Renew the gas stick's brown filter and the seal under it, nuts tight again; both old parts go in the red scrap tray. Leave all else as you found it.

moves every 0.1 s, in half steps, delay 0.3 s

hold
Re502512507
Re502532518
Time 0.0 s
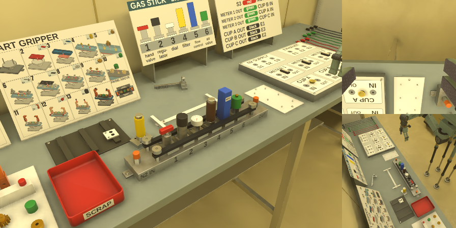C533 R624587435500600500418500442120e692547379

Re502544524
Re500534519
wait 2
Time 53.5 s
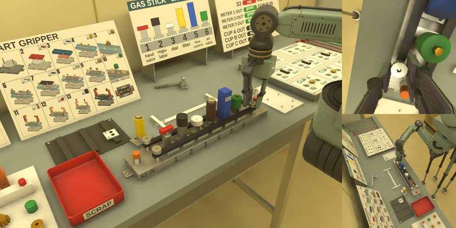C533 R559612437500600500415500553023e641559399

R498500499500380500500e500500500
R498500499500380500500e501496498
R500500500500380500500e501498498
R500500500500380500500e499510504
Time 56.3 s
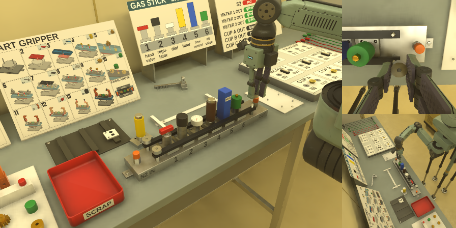C533 R560605439500600500583500555022e640561400

R545526560503614499500e499480491
R540540550503612499500e499490496
R533552544503610499500e500498500
R529558538502606501500e499502504
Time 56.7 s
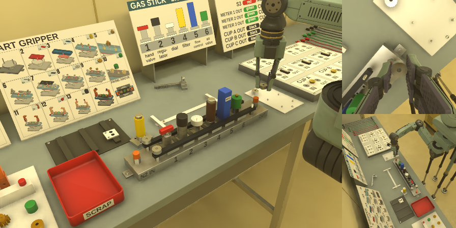C533 R572605454500600499594500465022e641555397

R522550529500584500500e495504507
R513534517500554500500e499506504
R506524508503528499500e499506504
R503520503502510501500e501508503
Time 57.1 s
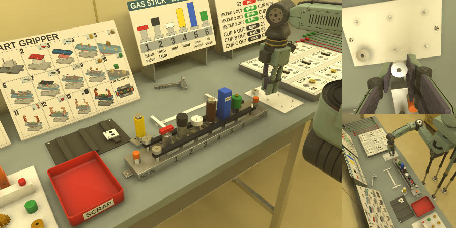C533 R580616464500600500536500407022e640554397

R500518500500502500500
R500516500
R500510500
hold
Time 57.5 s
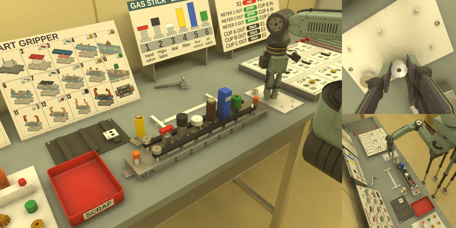C533 R581622466500600500510500401022e640556398

hold
R500500500500500500510
R500500500500500500509
hold
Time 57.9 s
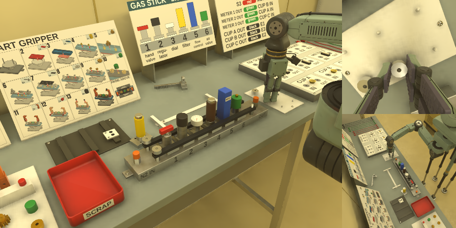C533 R582624466500600500510500401022e641557398

hold
R498488499500502500500
R495468496500504500500
R484446486500516500500e497486497
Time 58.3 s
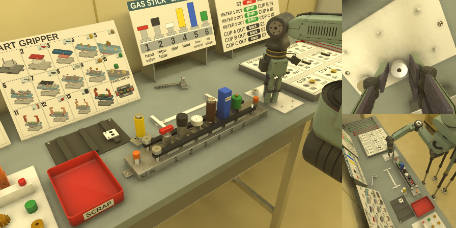C533 R582624466500600500510500401031e641557398

R466432471500534500500e494482498
R447426458500546500500e490486503
R436426448498554499500e485478505
R428432439498558499500e481480512
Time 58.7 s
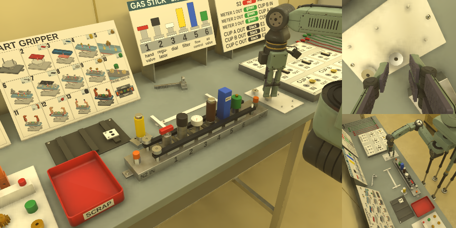C533 R579616464500600500501500400031e640555397

R425438436500558500500e476476513
R421442434499558502500e471478517
R419442434497558501500e465486528
R416452430497558501500e459486532
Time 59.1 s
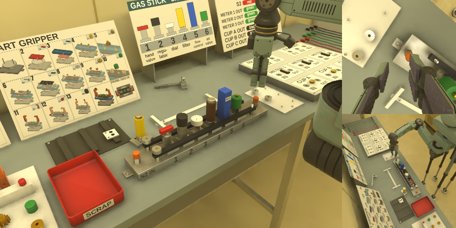C533 R564600452500600501460501408031e637550398

R413468427497560501500e453490537
R410484424498558499500e447486536
R408494423500558500500e440486538
R408502423499558502500e432492542
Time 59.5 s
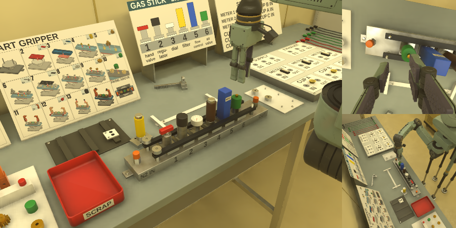C533 R546588437500600501424500434031e630546403

R406506423499560502500e425500546
R409510426497558501500e416502545
R409516421497558501500e404518551
R410518424499558502500e401512541
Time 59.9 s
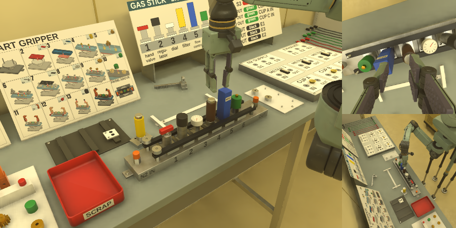C533 R526587420501600501404501473031e617543412

R411520426499558502500e396508531
R409522426499558502500e388514529
R411526426499558502500e391506515
R424536437499552502500e404506507
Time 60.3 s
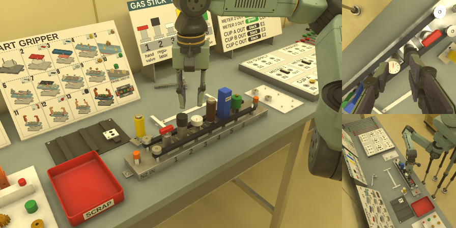C533 R506591403501600500402501517031e596544422

R444546453499538502500e426526510
R464554470499524502500e452530511
R484554490499510502500
R496540499
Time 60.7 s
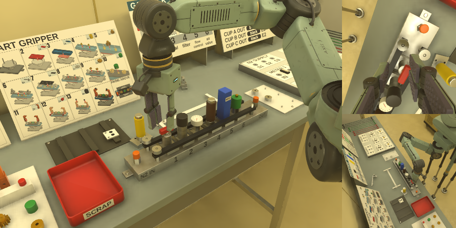C533 R489597388501600500416501554031e572545425

R502518501
hold
hold
hold
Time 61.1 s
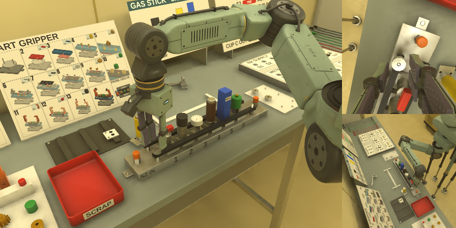C533 R485607386501600500420501560031e565550427

R500510500
R500518500
R500522500
R500518500
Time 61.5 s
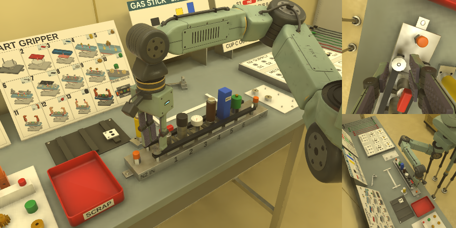C533 R485607386500600500420500560031e566551427

R500510500
R500504500500500500484
hold
hold
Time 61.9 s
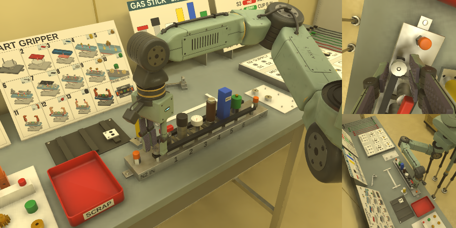C533 R486612386500600500420500560031e565553428

hold
hold
hold
hold
hold
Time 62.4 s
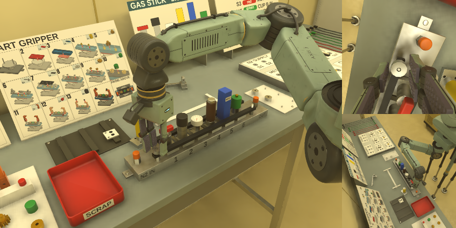C533 R486612386500600500420500560030e565553428

hold
hold
R498500499500500500490
hold
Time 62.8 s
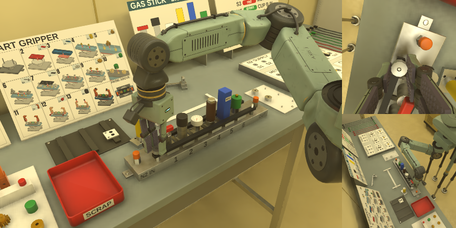C533 R486612386500600500420500560023e565553428

hold
hold
hold
R498500499499450502500
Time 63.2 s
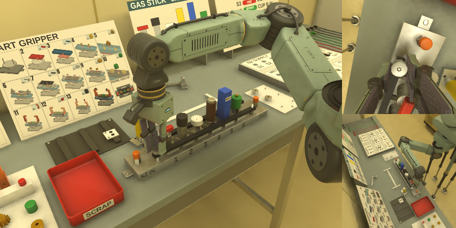C533 R486612386501600500420500560022e565553428

R498500499499402502500e494536511
R498500499499382502500
R498500499500384500500
R498500499500380500500e490540509
R498500499499380502500
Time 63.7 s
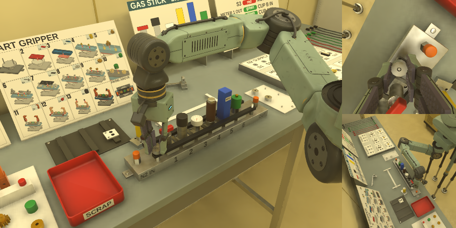C533 R486612386500600500404500528022e565557429

R498500499500380500500e496508501
R498500499500384500500e500498500
R498500499500382500500e497508501
R500500500498384499500e503494499
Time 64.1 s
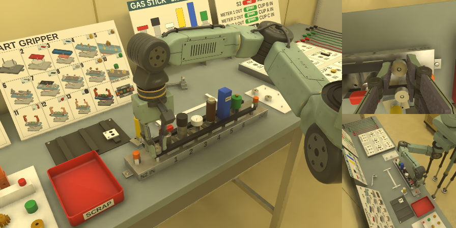C533 R486612386500600500418500442022e562566431

R500500500498382499500
R500500500500384500500e500500500
R500500500500382500500e502496501
R500500500500384500500e498500499
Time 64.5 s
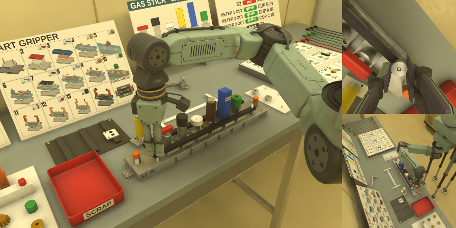C533 R486612386500600500494500400022e562565431

R500500500500380500500e503494499
R500500500500380500500e498502499
R500500500500382500500e500500500
R500500500500390500500e504498501
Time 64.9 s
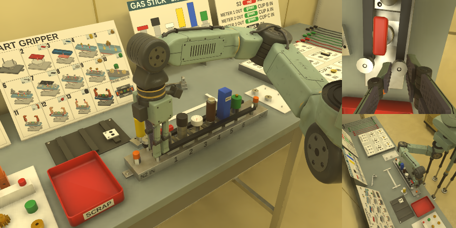C533 R485612386500600500573500432022e562566431

R499500502500432500500
R499500502500480500510
R499500502500542500506e505484498
R500500500500592500500
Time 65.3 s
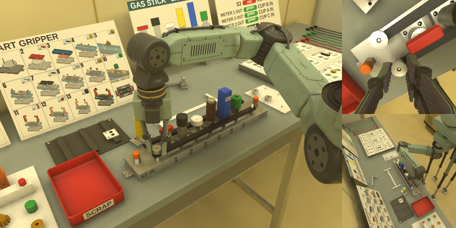C533 R486612386500600500599500513022e562566431

R500500500500616500500e512458491
R500500500500616500500
R500500500500616500500e510458489
R500500500500618500500
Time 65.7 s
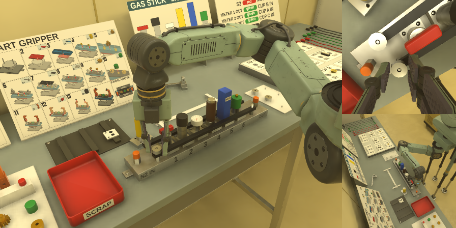C533 R486612386500600500599500488028e563563431

R500498500500618500500e505488498
R500498500499618502500
R498500499499616502500e502502501
R500500500500618500500
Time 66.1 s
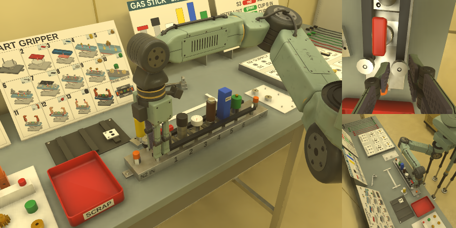C533 R485612386500600500563500423028e565554428

R500500500500618500500e497504501
R500500500500616500500
R500502500500618500500e499504502
R500500500500618500500
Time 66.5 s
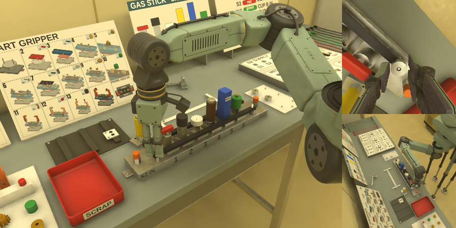C533 R485612386500600500468500405028e566553428

R500500500500616500500e499510504
R502500501500616500500
R500500500499618502500
R500498500500608500500e503490497
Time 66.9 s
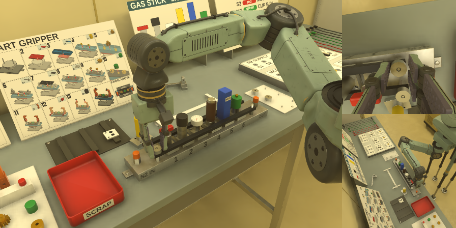C533 R485612386500600500406500466028e565552428

R501500498500572500500
R498502499500520500487
R500500500500458500500
R500500500500408500500
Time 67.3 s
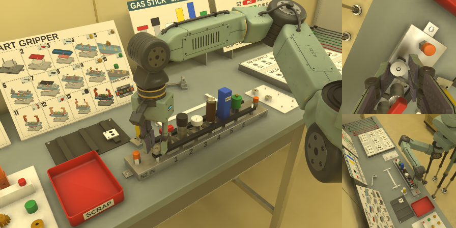C533 R486612386500600500413500550028e566551427

R499500502500388500500
R499500502500384500500
R499500502500382500500e490540509
R499500502500382500490
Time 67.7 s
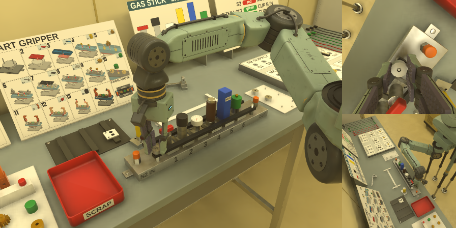C533 R486612386500600500404500527023e565556429

R497500501500382500500e494520504
R497500501500382500500e500498500
R497500501500384500500e497508501
R497500501500384500500e502500501
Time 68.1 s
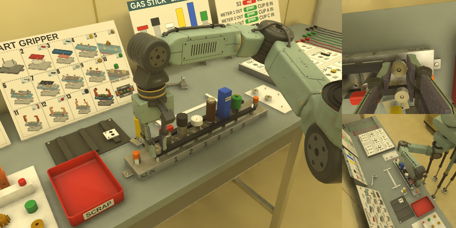C533 R486612386500600500418500443022e562565431

R497500501500380500500e500498500
R497502501500382500500e499506502
R498502499500384500500e502498501
R498502499500380500500e500500500
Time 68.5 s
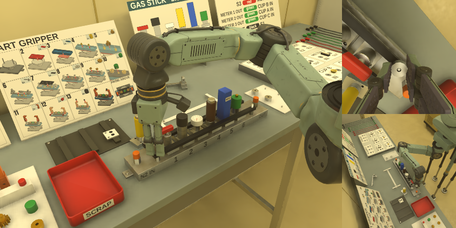C533 R486612386500600500493500400022e562566431

R498502499500382500500e503490499
R498502499500384500500e500498500
R498502499500384500500e498502499
R498502499498390499500e499494497
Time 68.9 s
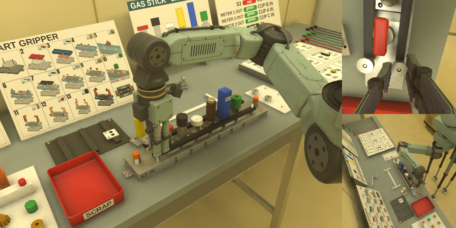C533 R486612386500600500574500433022e562566431

R498502499498430499500
R498502499500470500500
hold
hold
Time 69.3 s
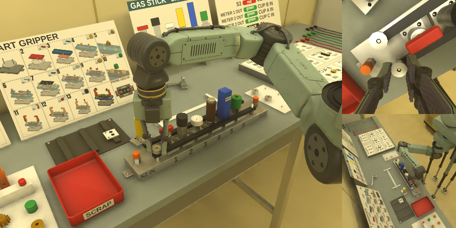C533 R486612386500600500599500512022e562565431

R500500500500500500500
hold
hold
hold
R500500500500550500510
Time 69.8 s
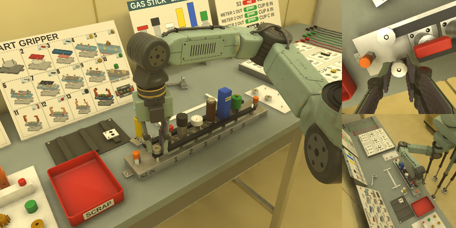C533 R486612386500600500597500526022e562566431

R501502498500600500506e508470494
R501502498500616500500e512458491
R500500500500616500500
R500500500500616500500e510456489
R500498500500618500500
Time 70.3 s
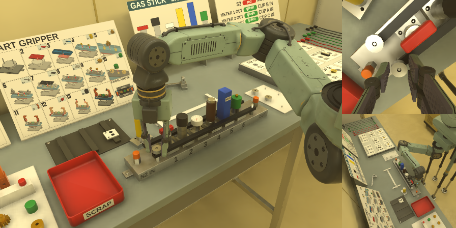C533 R486612386500600500597500477028e563563431

R500498500500618500500e506484496
R500500500500618500500
R500500500500620500500e499506502
R500500500500616500500
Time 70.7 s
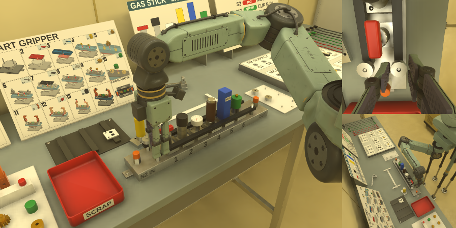C533 R486612386500600500544500410028e565553428

R500500500500614500500e499504502
R500500500500618500500
R500500500500618500500e499506502
R500500500500616500500
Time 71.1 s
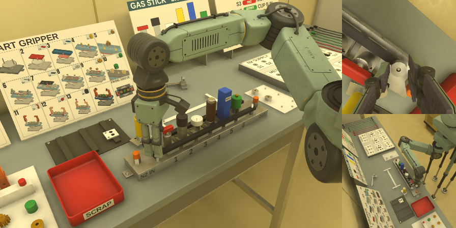C533 R486612386500600500458500409028e565553428

R500500500500618500500e499506502
R502500501500618500500
R500500500500618500500e500500500
R500500500500608500500e500500500
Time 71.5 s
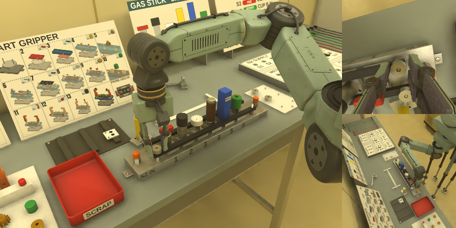C533 R485612386500600500403500476028e566553428

R500500500500570500500
R500500500500520500487
R500500500500458500500
R500500500500408500500
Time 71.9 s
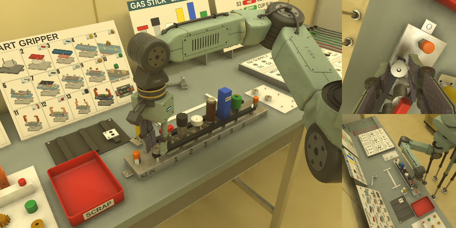C533 R486612386500600500417500555028e566553428

R500500500500386500500e490542511
R500500500500380500500
R498500499500384500500e490538509
R498500499500384500490
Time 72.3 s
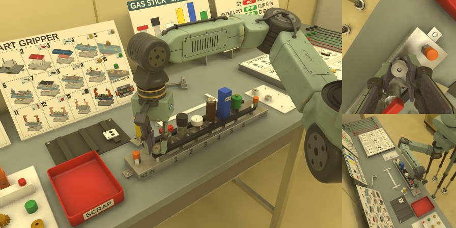C533 R486612386500600500401500517023e565556429

R498500499500384500500e490530505
R498500499500382500500e499506502
R498500499500382500500e498500499
R498500499498382499500e503490499
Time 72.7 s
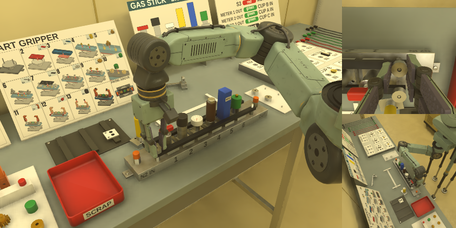C533 R486612386500600500425500434022e563565431

R498502499498382499500e504498501
R498502499500384500500e499506502
R500502500500382500500e504500501
R501502498500382500500e498502499
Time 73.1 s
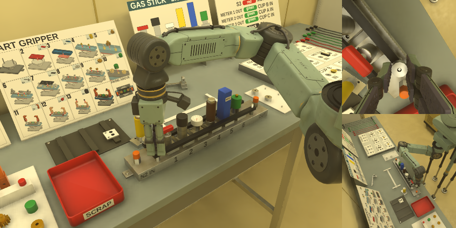C533 R486612386500600500504500400022e562566431

R501502498500382500500e503494499
R501502498498382499500e500500500
R501502498500384500500e498502499
R501502498500390500500e501494498
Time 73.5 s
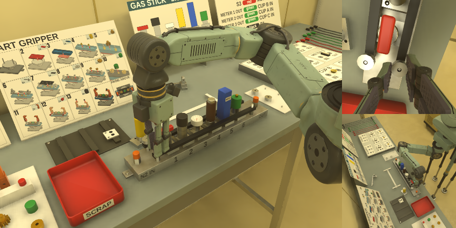C533 R486612386500600500581500441022e562566431

R500502500500428500500
R500502500500478500510
R500502500500542500506e505484498
R500502500500592500500
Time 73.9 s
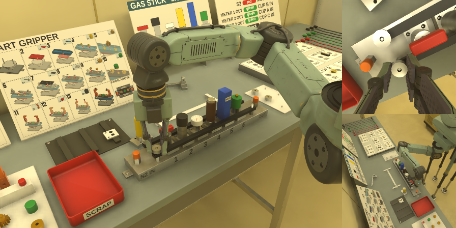C533 R485612386500600500598500519022e562565431

R500498500500614500500e512458491
R500498500500618500500
R500500500500618500500e512458489
R500500500500616500500
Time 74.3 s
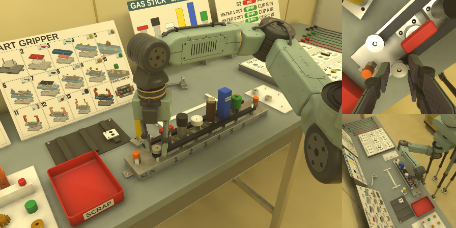C533 R485612386500600500598500479028e563562431

R502500501500616500500e505490498
R500500500499620502500e504500501
R500500500499620502500e502502501
R500500500500616500500e500500500
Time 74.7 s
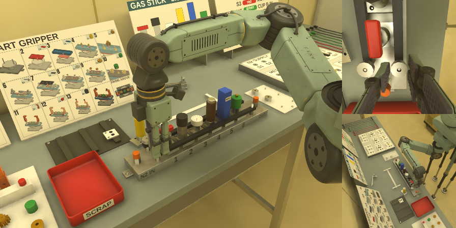C533 R485612386500600501545500411028e565553428

R500500500500616500500e499504502
R500500500500616500500e500500500
R500500500500618500500e500502500
R500500500500616500500e502498501
